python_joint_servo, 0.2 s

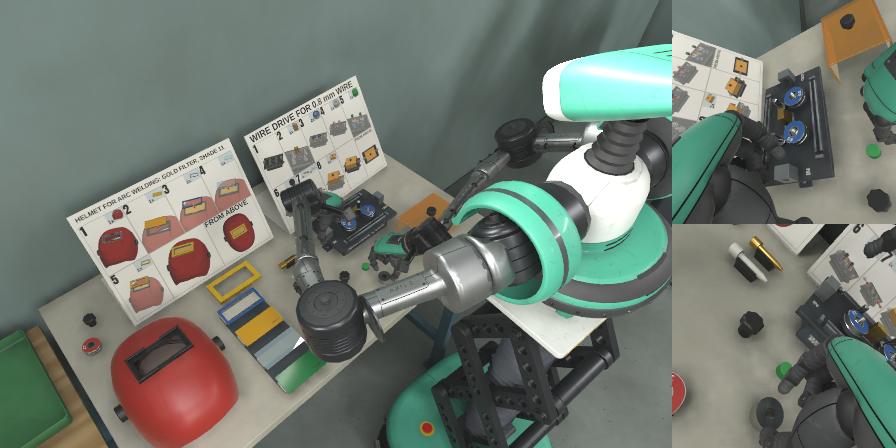R joints 64 -1 -105 97 23 -80 94, 317 176 36, 0 2 -100, 96 28 0, 21, tips 15 21 125, 15 71 126, 6 44 74, -10 40 66, -21 39 60. L joints 55 77 -64 108 103 -53 -42, 428 263 154, 0 0 -100, -46 89 0, 40, tips 15 -9 124, 15 -85 125, 6 -44 74, -10 -40 66, -21 -39 60. Torso joints 367. Base. Camera -219 730 1032, 55 -41 -73, -60 -80 0
right.servo_j([1.119, -0.012, -1.833, 1.691, 0.403, -1.394, 1.645])
right.gripper.move(0.021)
right.move_thumb(0.015, 0.021, 0.125)
right.move_index(0.015, 0.071, 0.126)
right.move_middle(0.006, 0.044, 0.074)
right.move_ring(-0.010, 0.040, 0.066)
right.move_little(-0.021, 0.039, 0.060)
left.servo_j([0.955, 1.347, -1.121, 1.893, 1.801, -0.926, -0.732])
left.gripper.move(0.040)
left.move_thumb(0.015, -0.009, 0.124)
left.move_index(0.015, -0.085, 0.125)
left.move_middle(0.006, -0.044, 0.074)
left.move_ring(-0.010, -0.040, 0.066)
left.move_little(-0.021, -0.039, 0.060)
torso.move(0.367)
base.move(0.000, 0.000, 0.000)

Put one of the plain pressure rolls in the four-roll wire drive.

right.servo_j([1.096, -0.016, -1.851, 1.658, 0.377, -1.367, 1.652])
right.gripper.move(0.012)
right.move_thumb(0.015, 0.029, 0.125)
right.move_index(0.015, 0.065, 0.126)
left.gripper.move(0.041)
left.move_thumb(0.015, -0.008, 0.124)
left.move_middle(0.006, -0.043, 0.074)
left.move_ring(-0.010, -0.041, 0.066)
